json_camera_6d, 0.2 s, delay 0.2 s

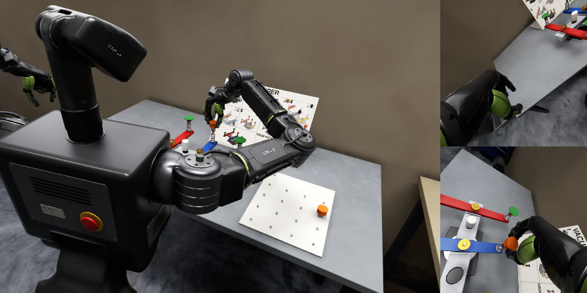R -24 -92 1042, -6 85 53, -66 -43 62, 25, tips 15 26 124, 24 66 125, 6 66 125, -10 43 56, -22 42 50. L -591 -155 920, -6 85 53, -56 41 -72, 20, tips 15 -22 124, 15 -71 125, 7 -44 74, -10 -40 66, -21 -39 60. Base. Camera 660, 6 -85 -53
{"right": {"position": [-0.024, -0.092, 1.042], "rotation": [-0.752, 0.310, -0.582, -0.656, -0.434, 0.617], "gripper": 0.025, "thumb": [0.015, 0.026, 0.124], "index": [0.024, 0.066, 0.125], "middle": [0.006, 0.066, 0.125], "ring": [-0.010, 0.043, 0.056], "little": [-0.022, 0.042, 0.050]}, "left": {"position": [-0.591, -0.155, 0.920], "rotation": [0.825, 0.341, -0.451, -0.562, 0.408, -0.720], "gripper": 0.020, "thumb": [0.015, -0.022, 0.124], "index": [0.015, -0.071, 0.125], "middle": [0.007, -0.044, 0.074], "ring": [-0.010, -0.040, 0.066], "little": [-0.021, -0.039, 0.060]}, "base": [0.000, 0.000, 0.000]}

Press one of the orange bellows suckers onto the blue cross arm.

{"right": {"position": [-0.025, -0.084, 1.047], "rotation": [-0.752, 0.310, -0.582, -0.657, -0.434, 0.617], "gripper": 0.010, "thumb": [0.016, 0.043, 0.119], "index": [0.022, 0.057, 0.123], "middle": [0.006, 0.058, 0.122], "ring": [-0.010, 0.043, 0.056], "little": [-0.021, 0.041, 0.051]}, "left": {"position": [-0.591, -0.155, 0.920], "rotation": [0.825, 0.341, -0.450, -0.562, 0.408, -0.720], "gripper": 0.020, "thumb": [0.014, -0.022, 0.124], "index": [0.015, -0.072, 0.125], "middle": [0.007, -0.043, 0.074], "ring": [-0.010, -0.040, 0.066], "little": [-0.021, -0.040, 0.060]}, "base": [0.000, 0.000, 0.000]}
